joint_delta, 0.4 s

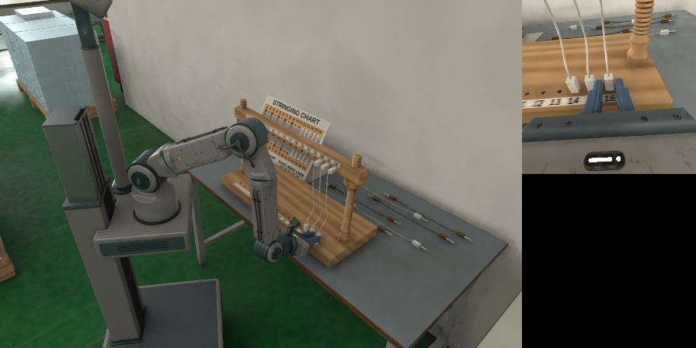R joints 24 57 -13 115 114 76 13, 592 -132 74, 80 50 -33, 53 -85 0, 19. Torso joints 476. Base. Camera 285 -1073 977, 11 83 -55, 99 -13 0

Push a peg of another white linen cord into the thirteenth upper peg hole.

R510479461494403515481500 B500500500
